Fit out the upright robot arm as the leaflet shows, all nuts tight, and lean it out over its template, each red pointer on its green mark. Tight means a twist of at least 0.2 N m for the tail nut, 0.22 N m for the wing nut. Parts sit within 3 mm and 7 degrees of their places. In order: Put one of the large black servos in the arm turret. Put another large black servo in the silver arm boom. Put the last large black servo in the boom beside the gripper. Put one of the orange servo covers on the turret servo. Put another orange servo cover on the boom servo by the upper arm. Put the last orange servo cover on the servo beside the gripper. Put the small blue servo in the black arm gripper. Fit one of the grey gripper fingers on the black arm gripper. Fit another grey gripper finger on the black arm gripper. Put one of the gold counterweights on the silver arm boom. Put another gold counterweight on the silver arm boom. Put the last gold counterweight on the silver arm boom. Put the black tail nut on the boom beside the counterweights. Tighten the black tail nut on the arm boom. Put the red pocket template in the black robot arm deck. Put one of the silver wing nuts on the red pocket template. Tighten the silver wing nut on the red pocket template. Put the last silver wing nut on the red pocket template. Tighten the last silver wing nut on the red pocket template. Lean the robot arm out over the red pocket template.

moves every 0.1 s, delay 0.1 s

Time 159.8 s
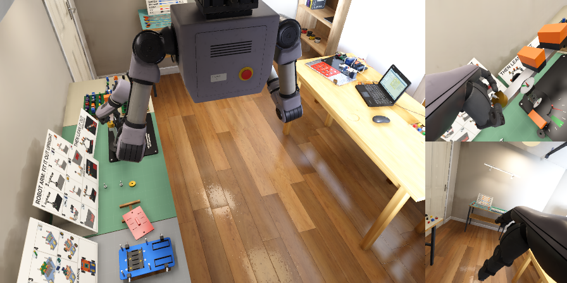C544 R541680598462586534496462592096t515488623i526605624m505606625r484606622l460602603e580691492 L381722504500600500600500502015t515475608i523434610m505455563r488457556l472460551e430684426

Lt500506500i501493500m500501507r500501505l501502505
Lt500507500i501493500m500502507r500501505l501502506
Lt500504500m500500506r500501506l500501505
Lt500502500m500500505r500501505l500500504
Lr500501504
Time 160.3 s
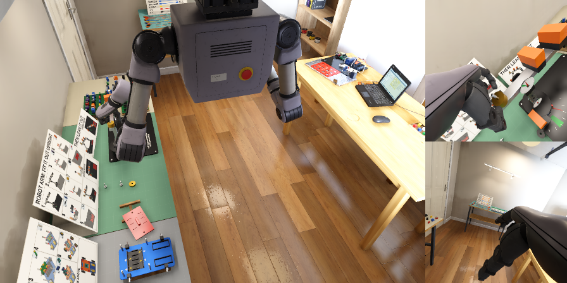C544 R541680598462586534496462592096t515488623i526605624m505606625r484606622l460602603e580691492 L381722504500600500600500502025t515481608i523426610m505457570r488459561l473462557e430684426

L500493500
L499485500
L499481495r500500501
L500482487
L502502474t500501500i500499499
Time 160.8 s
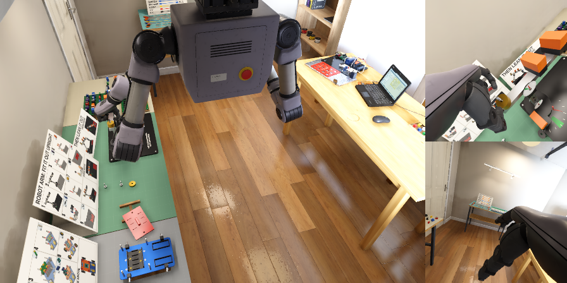C544 R541680598462586534496462592096t515488623i526605624m505606625r484606622l460602603e580691492 L381717503500600500600500502026t515482608i523426610m505457574r489460566l473462559e426683425

L504526462
L506544457i500499500
L507550458
L508550460500501500500
L511549462500504500500
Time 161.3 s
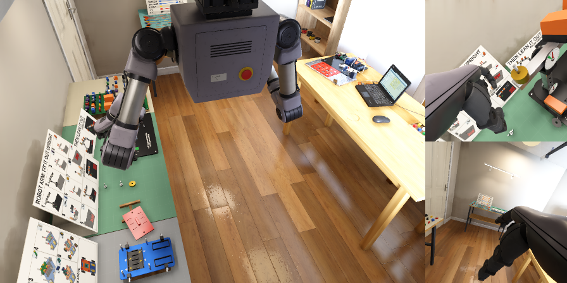C544 R541680598462586534496462592096t515488623i526605624m505606625r484606622l460602603e580691492 L384731485500600499600500502027t515483608i523425610m505457574r489460566l473462559e428671406

L516550468500511500500
L521551475501519500500
L525548482501523500500
L527542486501524500500
L523536488501521500500
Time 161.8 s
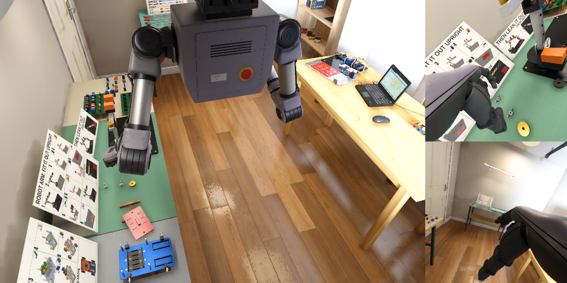C544 R541680598462586534496462592096t515488623i526605624m505606625r484606622l460602603e580691492 L393757469500600499597500478027t515483608i523425610m505457574r489460566l473462559e443668398

L517530487501516500500
L509522490501510500500
L505514494501506499500
L502507498
L500503499500502500500
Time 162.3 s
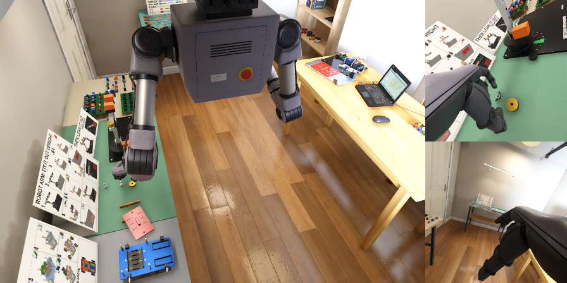C544 R541680598462586534496462592096t515488623i526605624m505606625r484606622l460602603e580691492 L401772464500600500589500454027t515483608i523425610m505457574r489460566l473462559e447668398

L500502500
hold
hold
L502506502
L504514504
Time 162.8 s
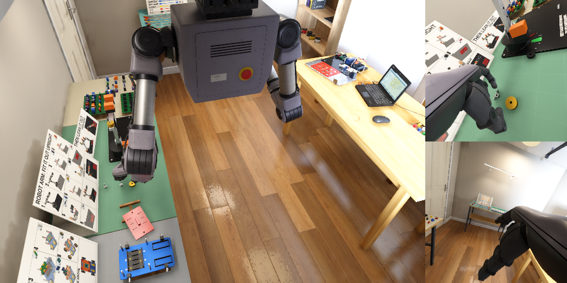C544 R541680598462586534496462592096t515488623i526605624m505606625r484606622l460602603e580691492 L401773463500600500588500452027t515483608i523425610m505457574r489460566l473462559e446669398

L504520505
L502521504
L501519503
L501516501
L501512500
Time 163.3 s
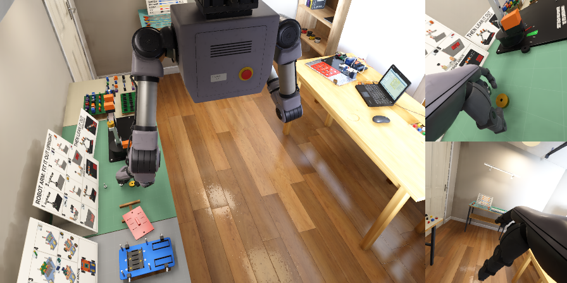C544 R541680598462586534496462592096t515488623i526605624m505606625r484606622l460602603e580691492 L403782465500600500588500452027t515483608i523425610m505457574r489460566l473462559e447674405

L500507500
L500504499
hold
L500500500
Lt500497500i500502500
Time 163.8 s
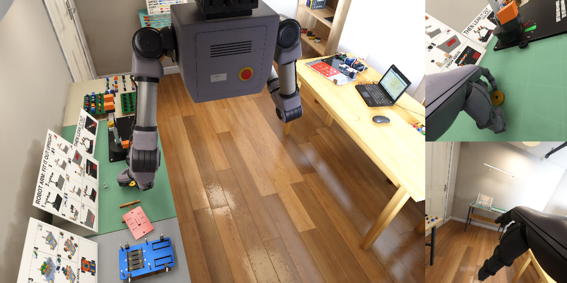C544 R541680598462586534496462592096t515488623i526605624m505606625r484606622l460602603e580691492 L403786465500600500588500452027t515483608i523425610m505457574r489460566l473462559e447676407

Lt500494500i499505500
Lt500494500i499508500
Li499505500
Li499505500
Lt500499500i499504500
Lt500499500i500501500
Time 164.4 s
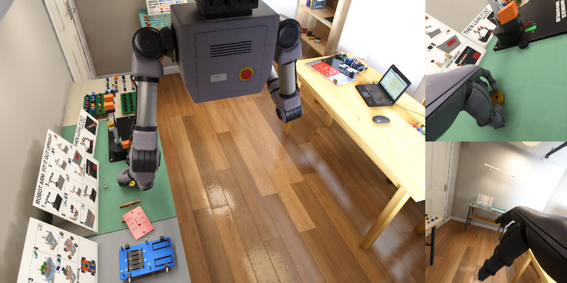C544 R541680598462586534496462592096t515488623i526605624m505606625r484606622l460602603e580691492 L403786465500600500588500452017t515476608i523432610m505457574r489460566l473462559e447676407

Lt500497500
Lt500496500
Lt500499500i500503499
Lt501498499i500506498m500500498r500500498l500500499
Lm500500497r500500497l500500497
Lt501496499m500500497
Lm500500497r500500497
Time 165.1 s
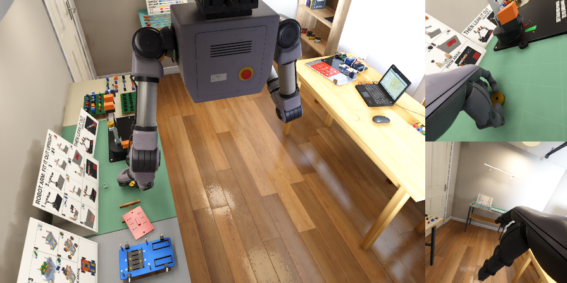C544 R541680598462586534496462592096t515488623i526605624m505606625r484606622l460602603e580691492 L403786465500600500588500452014t515475608i523435609m505457572r489460564l473462558e447676407

Lt501495498i500505498m500500497r500500497l500499498
Lt501494498i500506498m500500497
Lm500500497r500499497l500500498
L500499500t501493498i500507498l500499498
L500492500t501492497i500508497m500499498r500499498
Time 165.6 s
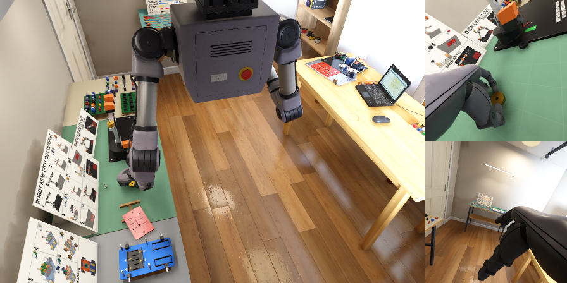C544 R541680598462586534496462592096t515488623i526605624m505606625r484606622l460602603e580691492 L403786465500600500588500452014t515475608i523435610m505457567r489459560l473461555e447676407

L499483501t501491497i499509496m500499498r500499498l500499498
L496472505500497500500t501492497i499508496m500499498r500499498l500499498
L493462509500495500500t501495499i500506498m500499498r500499498
L489452512500492500500t501496499i500505498m500500499
L486446512500491500500
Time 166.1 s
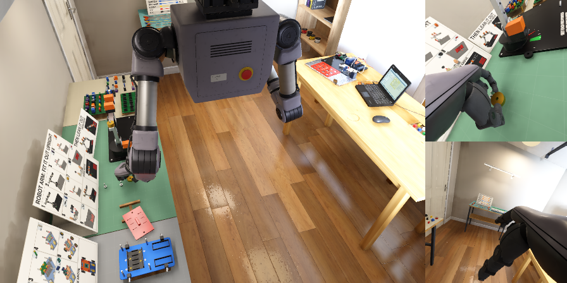C544 R541680598462586534496462592096t515488623i526605624m505606625r484606622l460602603e580691492 L401774467500600500590500455014t515475609i522435610m505455564r488457557l472460552e448672402

L487444512500490500500t501495498r500500501l500501500
L489442511499490500500m500500501
L490442512499490501500l500501501
L489442514499489501500t501496498i500504498r500501501
L488444518499489501500m500500501
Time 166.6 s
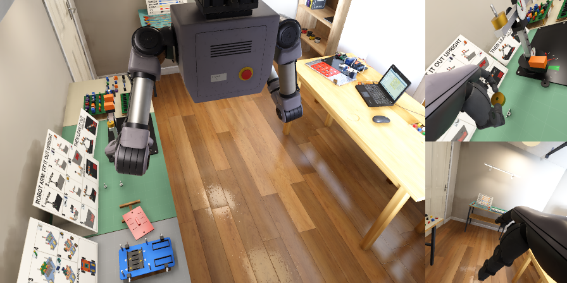C544 R541680598462586534496462592096t515488623i526605624m505606625r484606622l460602603e580691492 L395744473501600500596499472014t515475609i522436610m505455565r488457557l472461552e440663394

L486446523499490500500l500500501
L485452530500490500500t500497499m500501501r500500501
L483458536500490501500m500501501
L483467539499491501500
L484476538499493501500
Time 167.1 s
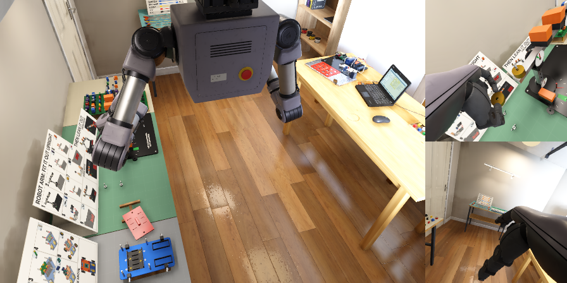C544 R541680598462586534496462592096t515488623i526605624m505606625r484606622l460602603e580691492 L388718486501600500599499490013t515474608i522436610m505456566r488458559l472461553e423666402

L486486533500494501500
L489494526500495500500
L492499518500496500500i500501499m500500501r500501501l500501501
L495502512500497501500t500500501i500496501m500500506r500501506l500501505
L500500499500500500500t500500501m500500506
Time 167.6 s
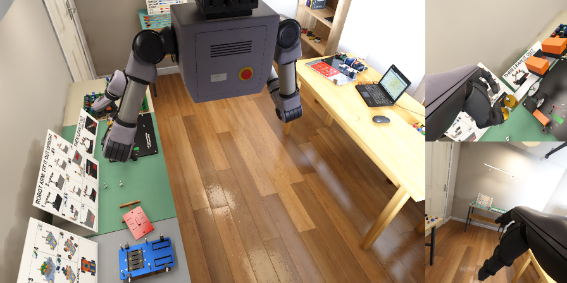C544 R541680598462586534497462592096t515488623i526605624m505606625r484606622l460602603e580691492 L382711502501600499600499500009t515472608i522439608m505456566r488458559l473461553e421680423

Lm500500506r500501505l500501505
hold
L501500501m500500502
Lr500500501
hold
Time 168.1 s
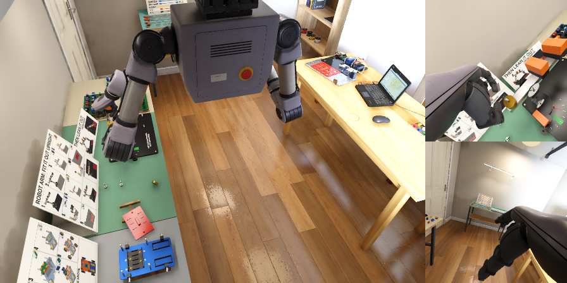C544 R541680598462586534496462592096t515488623i526605624m505606625r484606622l460602603e580691492 L382711502501600499600499500011t515472609i523435609m505457574r489460565l473463560e421680423

hold
hold
hold
hold
hold
